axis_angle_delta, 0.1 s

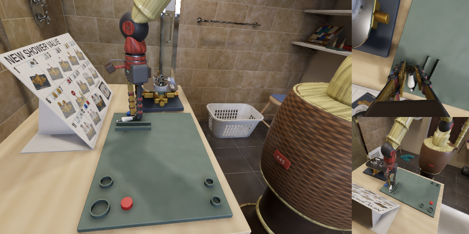R 619 -272 47, 0 0 -100, -30 95 0, 24. Camera 631 310 372, -23 -83 -51, -97 22 8

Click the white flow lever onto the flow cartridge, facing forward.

position: 0.0 0.0 0.9; rotation: -0.68 -0.73 -0.12 0.1; gripper: 1.5
